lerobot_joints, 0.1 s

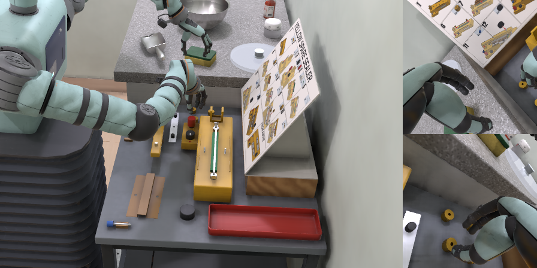R joints 73 6 -70 73 66 -63 41, 457 190 851, 0 0 -100, 51 86 0, 28, tips 13 19 104, 18 59 105, 3 60 105. L joints 42 88 -34 131 81 -79 83, 448 301 988, 0 0 -100, -100 1 0, 50, tips 13 -9 105, 17 -70 105, 4 -71 105. Torso joints 250. Base. Camera 491 -1170 1769, -1 80 -60, 100 4 4
{"right_j1.pos": 73.4, "right_j2.pos": 6.1, "right_j3.pos": -69.8, "right_j4.pos": 73.4, "right_j5.pos": 66.3, "right_j6.pos": -63.0, "right_j7.pos": 41.2, "right_grip.pos": 35, "right_thumb_x.pos": 12.8, "right_thumb_y.pos": 18.6, "right_thumb_z.pos": 104.2, "right_index_x.pos": 18.2, "right_index_y.pos": 59.2, "right_index_z.pos": 105.2, "right_middle_x.pos": 3.5, "right_middle_y.pos": 59.6, "right_middle_z.pos": 105.5, "left_j1.pos": 41.9, "left_j2.pos": 87.8, "left_j3.pos": -34.3, "left_j4.pos": 130.8, "left_j5.pos": 80.9, "left_j6.pos": -79.5, "left_j7.pos": 82.5, "left_grip.pos": 61, "left_thumb_x.pos": 12.9, "left_thumb_y.pos": -8.6, "left_thumb_z.pos": 104.6, "left_index_x.pos": 17.3, "left_index_y.pos": -70.5, "left_index_z.pos": 105.2, "left_middle_x.pos": 3.5, "left_middle_y.pos": -71.0, "left_middle_z.pos": 105.4, "t1.pos": 250.4, "forward.pos": 0.0, "left.pos": 0.0, "turn_left.pos": 0.0}

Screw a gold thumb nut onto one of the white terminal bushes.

{"right_j1.pos": 72.0, "right_j2.pos": 5.7, "right_j3.pos": -70.4, "right_j4.pos": 72.1, "right_j5.pos": 64.3, "right_j6.pos": -60.8, "right_j7.pos": 40.3, "right_grip.pos": 35, "right_thumb_x.pos": 13.2, "right_thumb_y.pos": 19.0, "right_thumb_z.pos": 104.2, "right_index_x.pos": 18.4, "right_index_y.pos": 58.8, "right_index_z.pos": 105.2, "right_middle_x.pos": 3.5, "right_middle_y.pos": 59.4, "right_middle_z.pos": 105.4, "left_j1.pos": 41.9, "left_j2.pos": 87.8, "left_j3.pos": -34.3, "left_j4.pos": 130.7, "left_j5.pos": 80.9, "left_j6.pos": -79.4, "left_j7.pos": 82.5, "left_grip.pos": 62, "left_thumb_x.pos": 12.9, "left_thumb_y.pos": -8.2, "left_thumb_z.pos": 104.6, "left_index_x.pos": 17.3, "left_index_y.pos": -70.7, "left_index_z.pos": 105.2, "left_middle_x.pos": 3.5, "left_middle_y.pos": -71.6, "left_middle_z.pos": 105.3, "t1.pos": 250.5, "forward.pos": 0.0, "left.pos": 0.0, "turn_left.pos": 0.0}
